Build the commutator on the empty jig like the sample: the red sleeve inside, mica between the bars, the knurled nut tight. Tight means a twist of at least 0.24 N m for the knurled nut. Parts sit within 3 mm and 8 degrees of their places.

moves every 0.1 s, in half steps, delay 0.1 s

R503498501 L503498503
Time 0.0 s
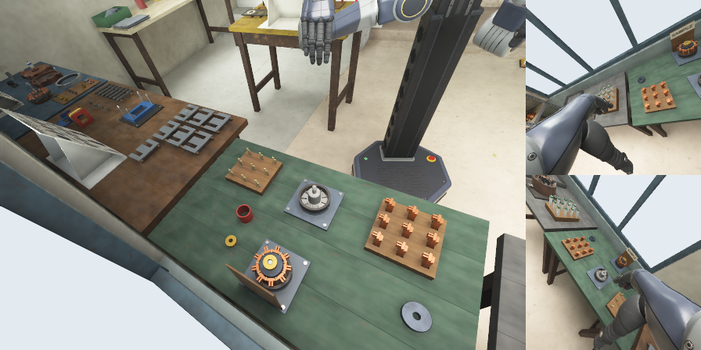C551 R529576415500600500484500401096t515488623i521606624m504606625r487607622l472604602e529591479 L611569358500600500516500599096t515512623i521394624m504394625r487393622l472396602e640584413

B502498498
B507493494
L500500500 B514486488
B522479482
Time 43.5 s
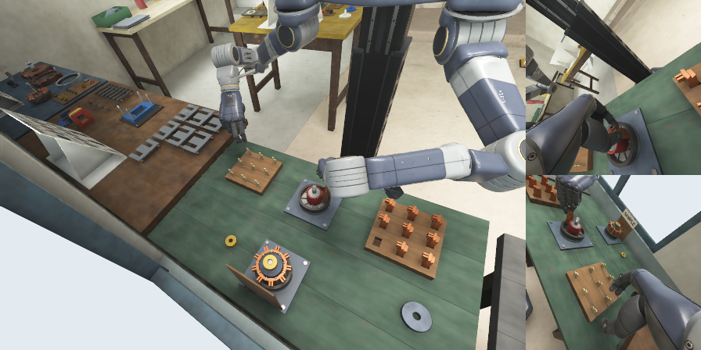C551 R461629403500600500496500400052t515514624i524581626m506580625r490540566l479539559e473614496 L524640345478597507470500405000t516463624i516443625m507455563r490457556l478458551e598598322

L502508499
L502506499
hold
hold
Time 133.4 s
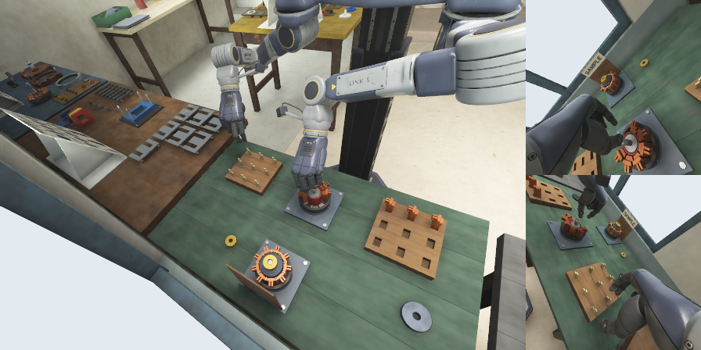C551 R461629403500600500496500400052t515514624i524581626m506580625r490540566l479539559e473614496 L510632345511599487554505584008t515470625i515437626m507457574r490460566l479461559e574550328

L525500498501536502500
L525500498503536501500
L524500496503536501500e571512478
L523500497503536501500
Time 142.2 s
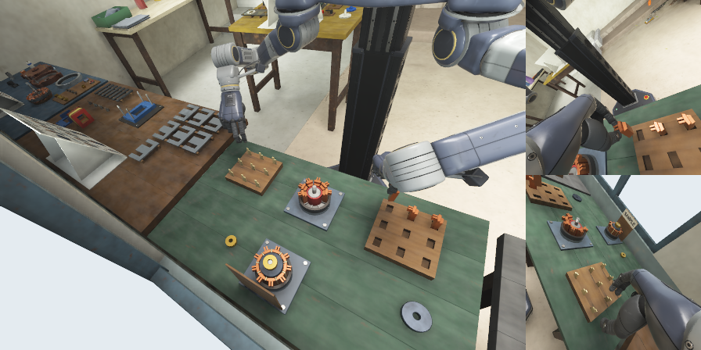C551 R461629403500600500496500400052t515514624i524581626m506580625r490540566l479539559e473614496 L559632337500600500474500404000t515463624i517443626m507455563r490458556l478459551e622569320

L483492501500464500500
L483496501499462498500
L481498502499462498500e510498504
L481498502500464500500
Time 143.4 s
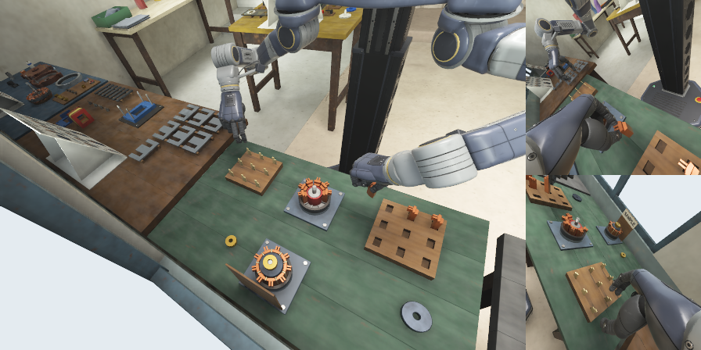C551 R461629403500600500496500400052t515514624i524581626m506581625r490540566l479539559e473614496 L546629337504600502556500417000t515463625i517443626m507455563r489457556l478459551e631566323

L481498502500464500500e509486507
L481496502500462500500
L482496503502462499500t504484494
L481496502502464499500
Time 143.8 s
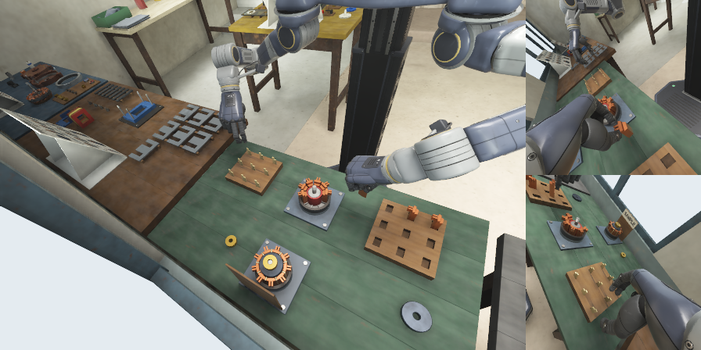C551 R461629403500600500496500400052t515514624i524581626m506580625r490540566l479539559e473615496 L542629337504600504578500437000t515463625i517443626m507455563r489457556l478459551e633563324

L481496502500464500500
L481498502500462500500e503492503
L481498502502462499500e504504500
L481496502503464501500e502506499
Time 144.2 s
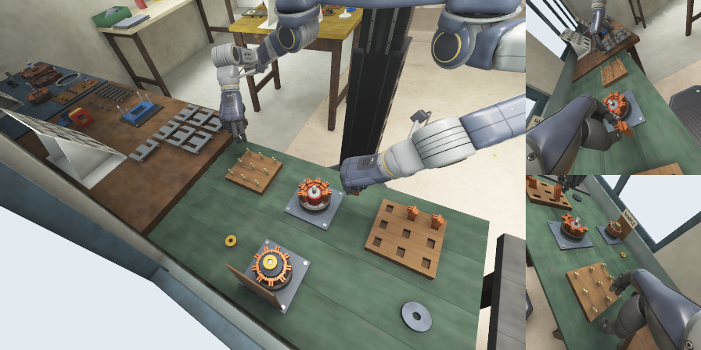C551 R461629403500600500496500400052t515514624i524581626m506580625r490540566l479539559e473614496 L537629337503600506592499462000t516462624i517443626m507455563r489457556l478459551e633560325

L481496502501464502500e499506498
L481496502500462500500e497504497
L482498503502462499500e490492498
L482498503503462501500e488492497
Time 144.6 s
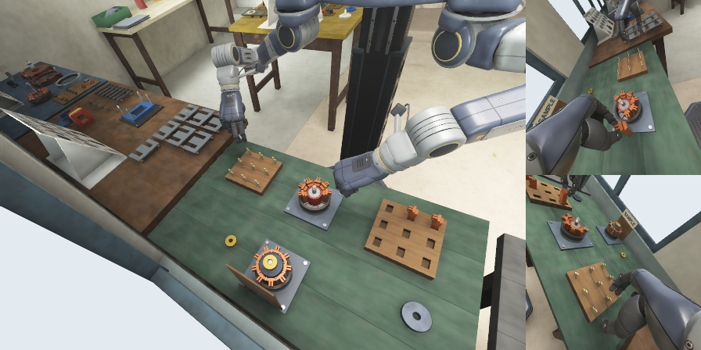C551 R461629403500600500496500400052t515514624i524581626m506581625r490540566l479539559e473614496 L533629337501600508599500489000t516462624i517443626m507455563r489457556l478459551e633561325

L480496504503462501500e486502493
L479496502503462501500e479504492
L481498502502462499500
L481498502500462500500
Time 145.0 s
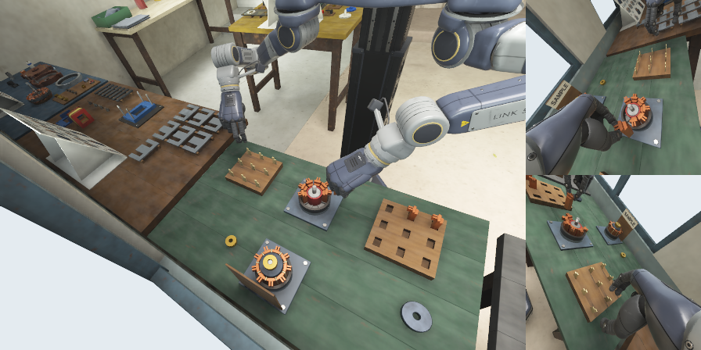C551 R461629403500600500496500400052t515514624i524581626m506580625r490540566l479539559e473614496 L528628338498600510598500518000t516462624i517443626m507455563r489457556l478459551e630560323

L482498503501462502500
L482496503503462501500
L482498503503462501500
L484502503501466502500
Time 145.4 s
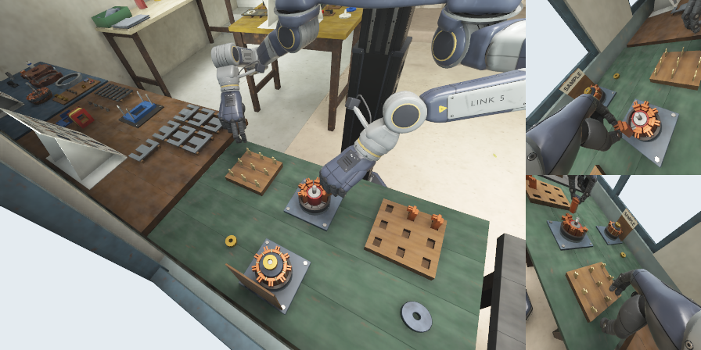C551 R461629403500600500496500400052t515514624i524581626m506580625r490540566l479539559e473614496 L523628338495599510589500545000t516462624i517443626m507455563r489457556l478459551e622558322

L490506502501476502500
L496506502500488500500
L501502502500496500500
hold
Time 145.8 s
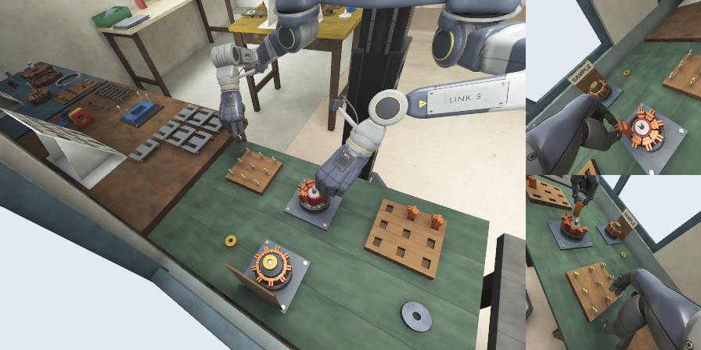C551 R461629403500600500496500400052t515514624i524581626m506581625r490540566l479539559e473614496 L520629338493599509579500561000t516462624i517443626m507455563r489457556l478459551e616560320

hold
hold
L506502498501494506500
L507504497500492511500
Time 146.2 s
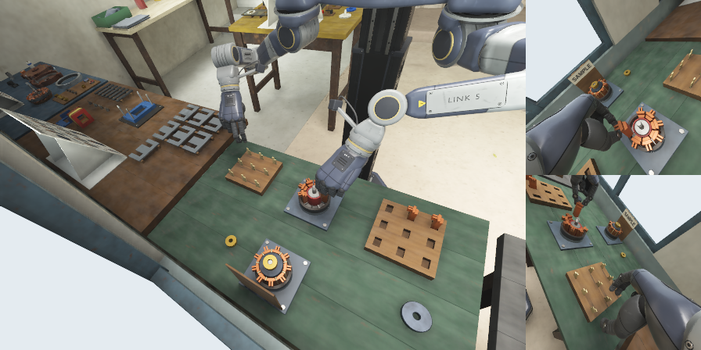C551 R461629403500600500496500400052t515514624i524581626m506581625r490540566l479539559e473614496 L520629338493599510579500561000t516462624i517443626m507455563r489457556l478459551e616560320

L508508499501494508500
L504512500
L503518501
L501520502t502485494i502517493e497512497
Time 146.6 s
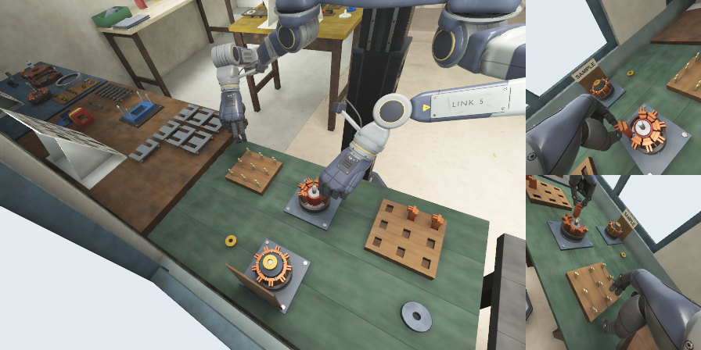C551 R461629403500600500496500400052t515514624i524581626m506580625r490540566l479539559e473614496 L521632338487599510576504565000t516462624i517443626m507455563r489457556l478459551e619564320

L503520501
L503518501499500503500
L503516501
L503512501
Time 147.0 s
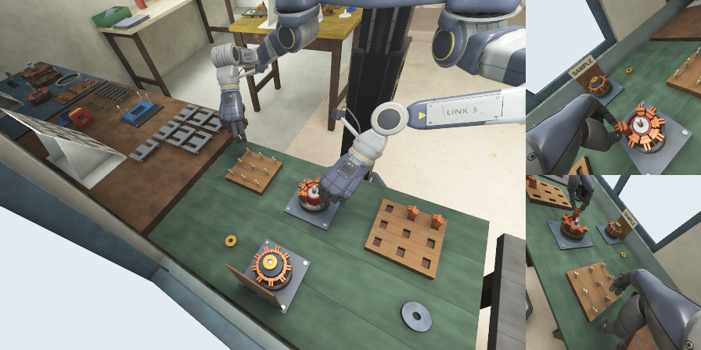C551 R461629403500600500496500400052t515514624i524581626m506580625r490540566l479539559e473614496 L521636338487599509576504565000t516463624i516443625m507455563r489457556l478459551e619568319

L503506501
hold
hold
hold
L501502502
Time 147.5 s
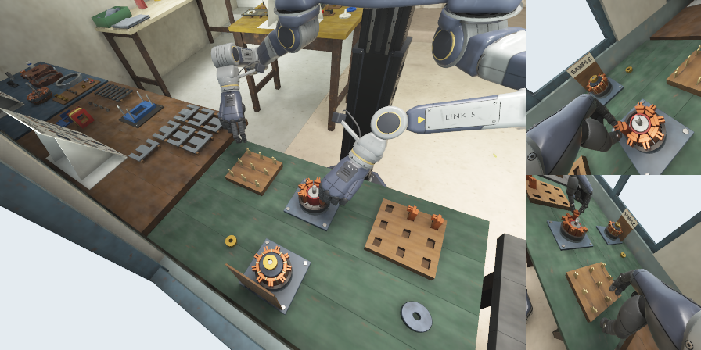C551 R461629403500600500496500400052t515514624i524581626m506580625r490540566l479539559e473614496 L521638338486599509576505565000t516463624i516444625m507455563r489457556l478459551e619570319

L501506502
L501508502
L501510502
L503508501500502500500
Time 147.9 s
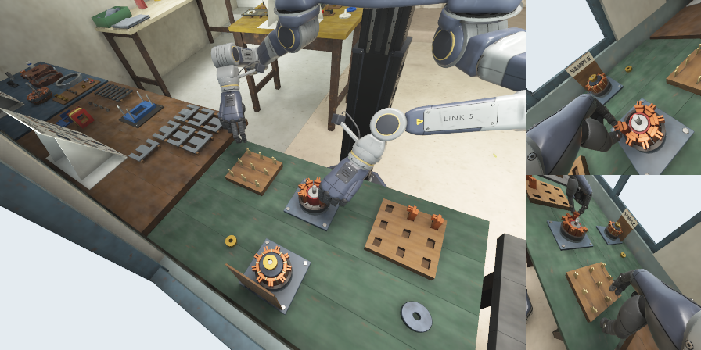C551 R461629403500600500496500400052t515514624i524581626m506580625r490540566l479539559e473614496 L521640338486599509576504565000t516463624i516444625m507455563r489457556l478459551e619571319

L502506499e500498500
L502504499
hold
hold
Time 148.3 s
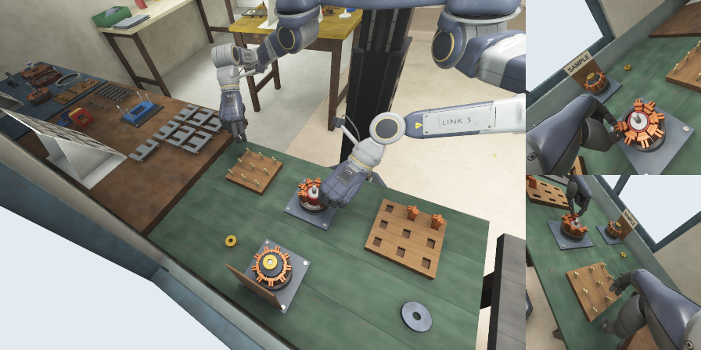C551 R461629403500600500496500400052t515514624i524581626m506581625r490540566l479539559e472615496 L521642338486599510577504564000t516463624i516444625m507455563r489457556l478459551e618572319

hold
L503500501
L501504502497500499500
L501506502497502499500
L503506501
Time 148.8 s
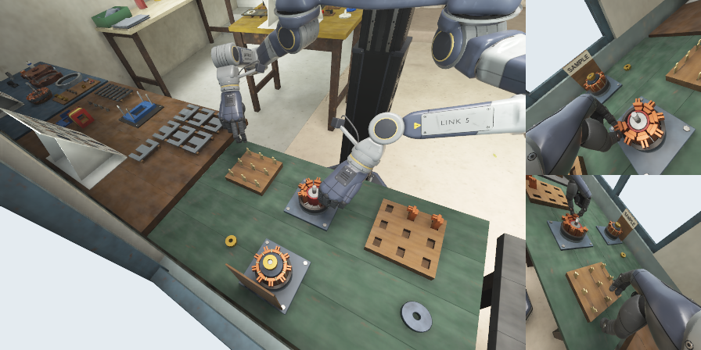C551 R461629403500600500496500400052t515514624i524581626m506580625r490540566l479539559e472615496 L521642338487599509577505564000t516463624i516444625m507455563r489457556l478459551e618572319

L503504501
L503502501
hold
hold
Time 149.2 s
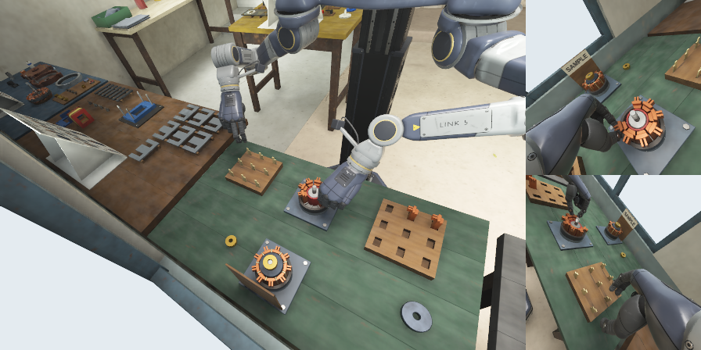C551 R461629403500600500496500400052t515514624i524581626m506580625r490540566l479539559e472615496 L521643338487599509577505563000t516463624i516444625m507455563r489457556l478459551e618573319

Lt501487496i502514495
Lt501495498i501506498
Lt500501500i500499500
Lt500502500i500498500
Lt500502500i499497500
Lt500503500i499497500
Li500498500
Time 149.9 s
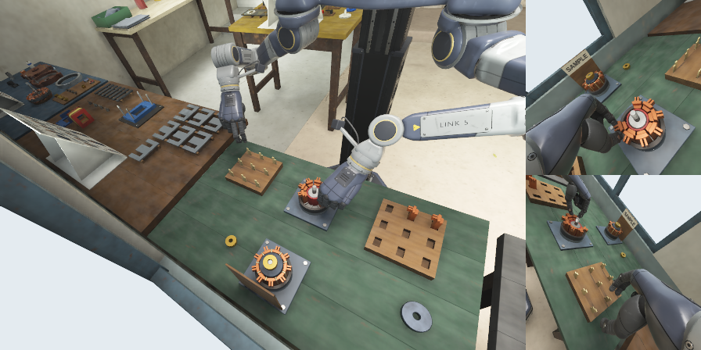C551 R461629403500600500496500400052t515514624i524581626m506580625r490540566l479539559e472615496 L521643338487599509577505563002t515465624i516441626m507455563r489457556l478459551e618573319

Lm500501503r500502502l500501502
Li500499500m500500504r500502506l501502505
Lm500503505r500500505l500501504
Lm499501507r500500503
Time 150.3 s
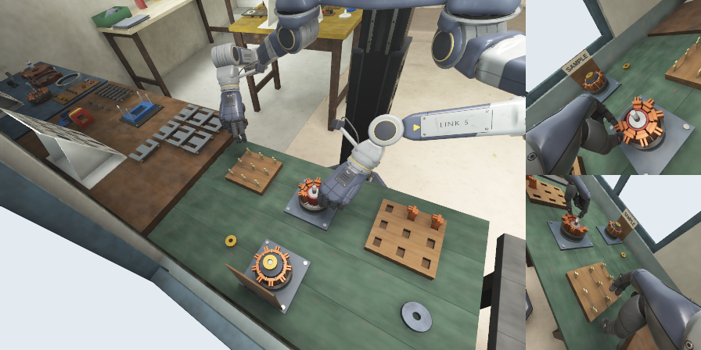C551 R461629403500600500496500400052t515514624i524581626m506580625r490540566l479539559e472615496 L521643338487599509577505563005t515468624i516439626m507456566r490459559l478460553e618573319

L502498499r500500502l500500502
L502494499
Lm500499502r500500502
Lm500499502r500500502l500500502
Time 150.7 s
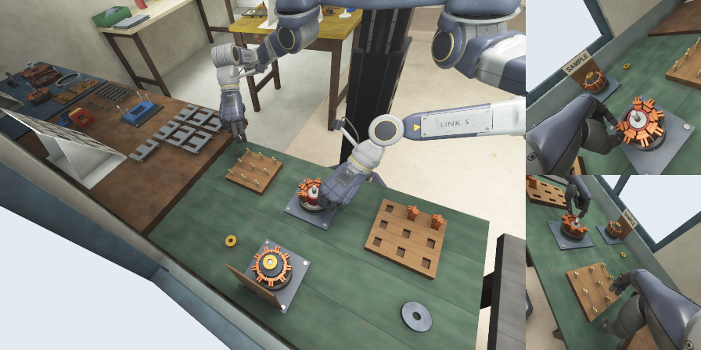C551 R461629403500600500496500400052t515514624i524581626m506580625r490540566l479539559e472615496 L521643337487599509577505563005t515468624i516438626m506457572r490459562l478460556e618573319

Lr500500502
Lr500500502
L503498501t499502500i499498500l501500501
L503486501
L500470500500504500500t500502500
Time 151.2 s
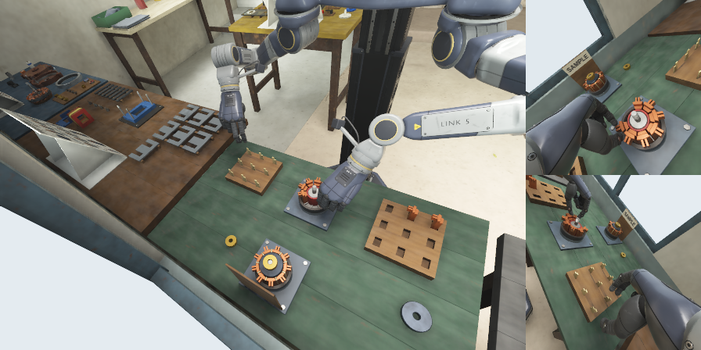C551 R461629403500600500496500400052t515514624i524581626m506580625r490540566l479539559e472615496 L521643338487599509577505563006t515468624i516438626m506456574r490459565l478460559e618572319

L500466500500516500500l500501501
L501470502500528500500r500501501e515448509
L507478501500534500500
L514486498499536498500
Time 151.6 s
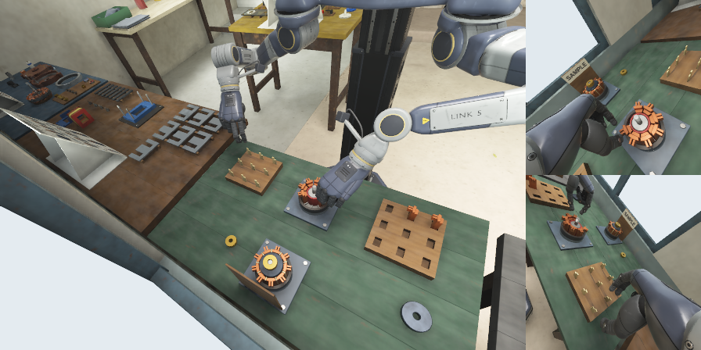C551 R461629403500600500496500400052t515514624i524581626m506580625r490540566l479539559e472615496 L521636338488599510584504554009t515470624i515437626m506456574r490460566l479461560e620564320

L520492496497536499500e527476512
L523496497498536501500e535500511
L525498498500538500500
L524498496497538499500
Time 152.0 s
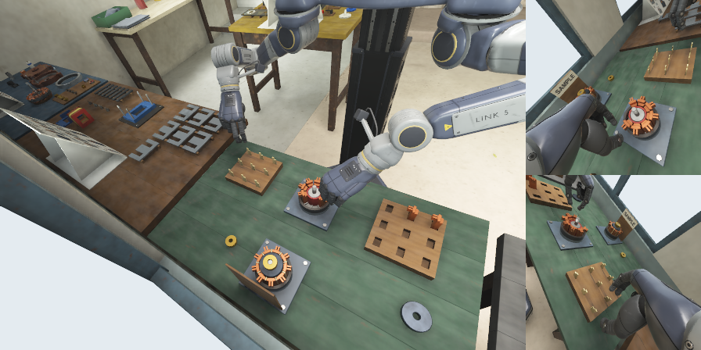C551 R461629403500600500496500400052t515514624i524581626m506580625r490540566l479539559e472615496 L525634337492599511596504529009t515470624i515437626m506456574r490460566l479461560e626559323

L524498496497536499500
L526502500500538500500
L527502497498538501500
L527500497497538499500
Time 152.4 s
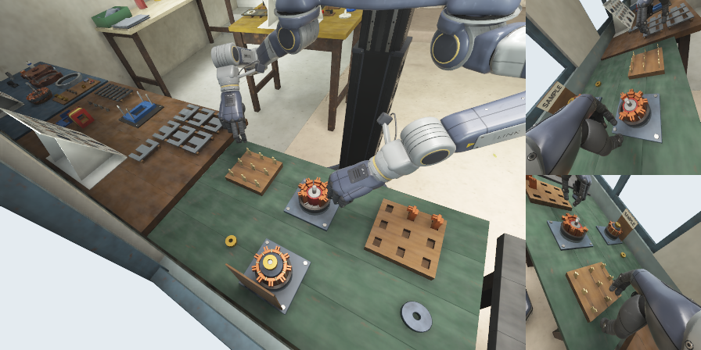C551 R461629403500600500496500400052t515514624i524581626m506580625r490540566l479539559e472615496 L530634336496599512600504501009t515470624i515437626m506456574r490460566l479461560e633566324

L525500498497538499500
L523500499497536499500e504528500
L525498498497536499500
L525498498498536501500
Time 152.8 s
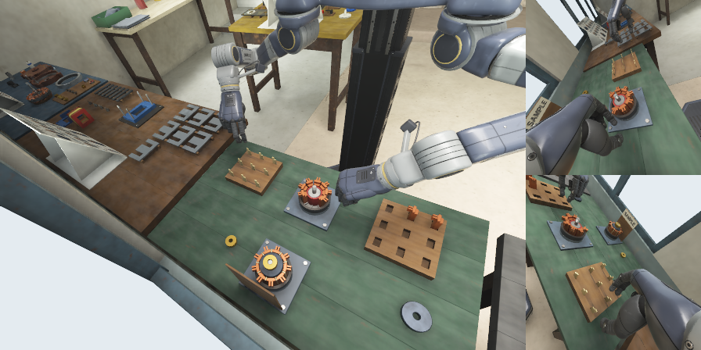C551 R461629403500600500496500400052t515514624i524581626m506581625r490540566l479539559e472615496 L536635335500599511596503473009t515470624i515437626m506456574r490460566l479461560e637575325

L525500498498536501500
L525500498497536499500e492512497
L525500498497536499500
L524502496498536501500e487504495
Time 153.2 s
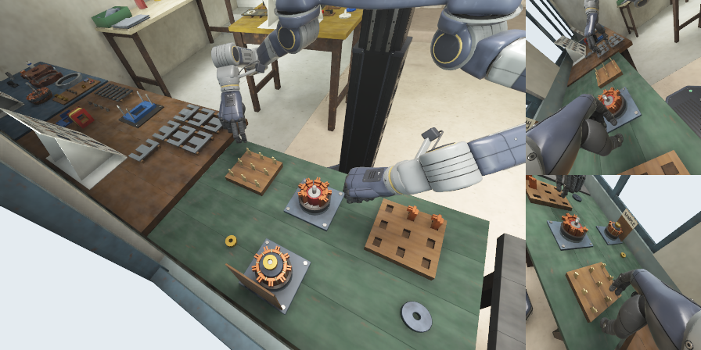C551 R461629403500600500496500400052t515514624i524581626m506580625r490540566l479539559e472614496 L541634334502600509585503447009t515470624i515437626m506456574r490460566l479461560e636579325

L524502496498536501500
L525500498498536501500
L525500498498536501500
L525498498498536501500
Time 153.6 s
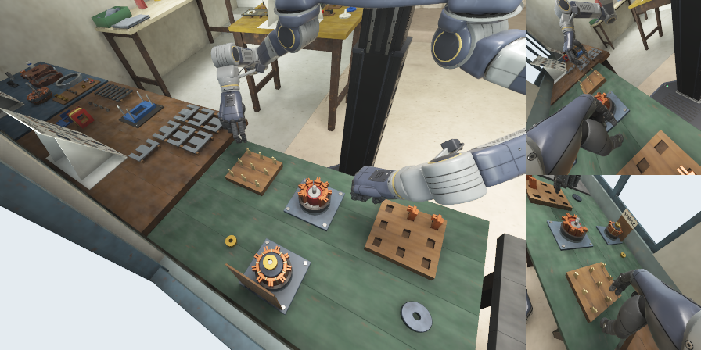C551 R461629403500600500496500400052t515514624i524581626m506580625r490540566l479539559e473614496 L546635333503600507567503426009t515470624i515437626m506456574r490460566l479461560e634581324

L526498500498536501500e486494493
L526500500498536501500
L526500500498536501500
L525500498498536501500e484494494
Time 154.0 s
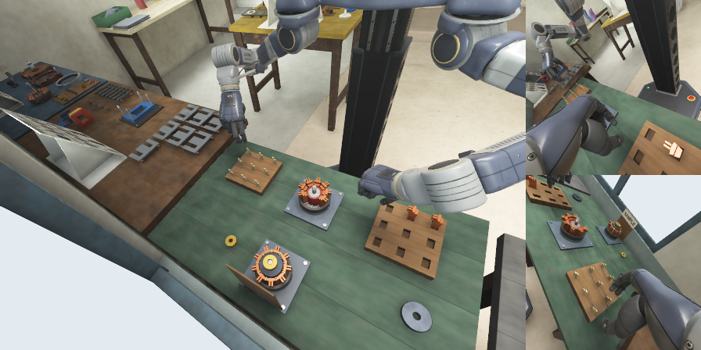C551 R461629403500600500496500400052t515514624i524581626m506580625r490540566l479539559e472615496 L552635333504600505544502410009t515470624i515437626m506456574r490460566l479461560e632581323

L525500498498536501500e486478493
L527500497498536501500
L525500498498536501500
L525500498499536503500e490492496
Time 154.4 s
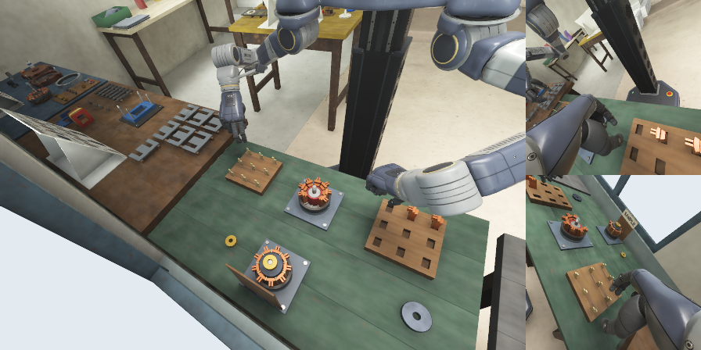C551 R461629403500600500496500400052t515514624i524581626m506581625r490540566l479539559e472615496 L558635332504600502517502401009t515470624i515437626m506456574r490460566l479461560e629578322

L525500498499536503500
L525500498498536501500
L525500498498536501500
L525500498501536502500e492482497
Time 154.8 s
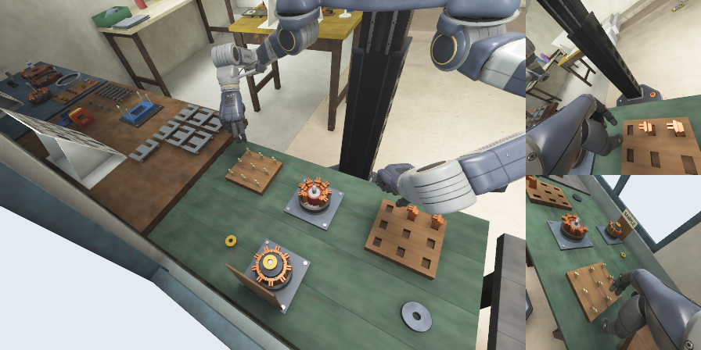C551 R461629403500600500496500400052t515514624i524581626m506580625r490540566l479539559e471615496 L563635331502600500486500401009t515470624i515437626m506456574r490460566l479461560e628577321

L524500496501536502500e492458497
L526500495501536502500e490456498
L527510497501536502500e491468499
L525520498501534502500e491476499
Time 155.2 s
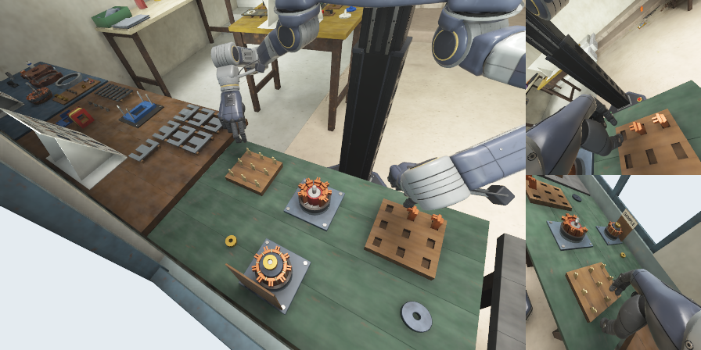C551 R461629403500600500496500400052t515514624i524581626m506580625r490540566l479539559e473614496 L568635330500600500462500408009t515470624i515437626m506456574r490460566l479461560e626571321

L516526497498522501500
L508532499
L505526502500502500500e495510498
hold
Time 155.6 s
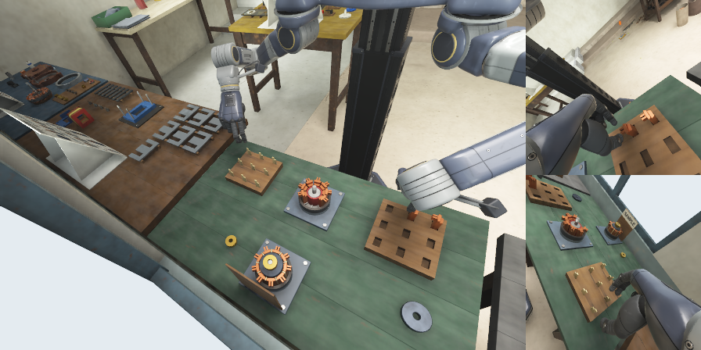C551 R461629403500600500496500400052t515514624i524581626m506580625r490540566l479539559e472615496 L572641329500600500447500415009t515470624i515437626m506456574r490460566l479461560e625569321

L500500500
hold
hold
hold
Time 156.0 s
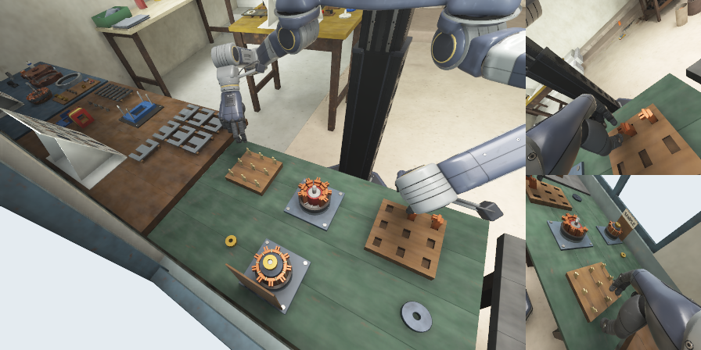C551 R461629403500600500496500400052t515514624i524581626m506580625r490540566l479539559e472615496 L572643329500600500446500416009t515470624i515437626m506456574r490460566l479461560e625569321

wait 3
L501500502
hold
hold
L502504504
L502508504
L502512504
L503514501
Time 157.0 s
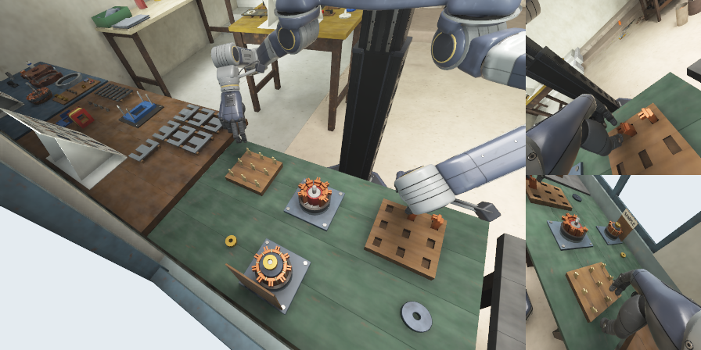C551 R461629403500600500496500400052t515514624i524581626m506581625r490540566l479539559e472615496 L572644330500600500446500416009t515470624i515437626m506456574r490460566l479461560e625570321

L503512501
L501510502
hold
hold
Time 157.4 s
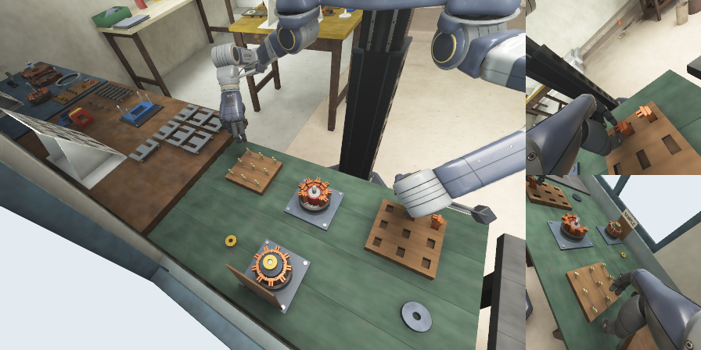C551 R461629403500600500496500400052t515514624i524581626m506580625r490540566l479539559e472615496 L572647330500600500446500416009t515470624i515437626m506456574r490460566l479461560e624572320

hold
Lt500495500i501506500
hold
Lt500495500i501507500
Lt500495500i501506500
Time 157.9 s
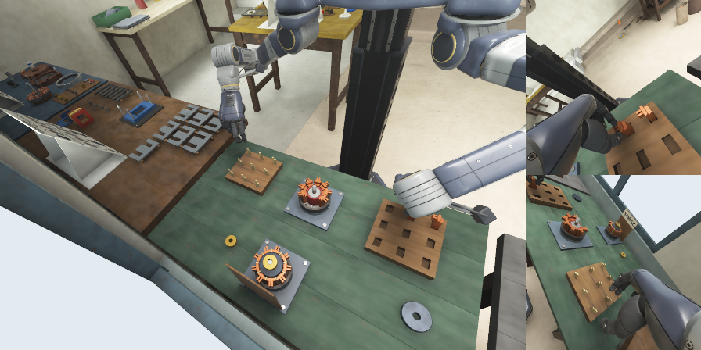C551 R461629403500600500496500400052t515514624i524581626m506580625r490540566l479539559e472615496 L572647330500600500446500416002t515466624i516442626m506456574r490460566l479461560e624572320

Lt499500500
Lt500494498i501507497m500500499r500500499l500500499
Lt501488496i502512495m500500497r500500497l501500497
Lt502483494i502515493
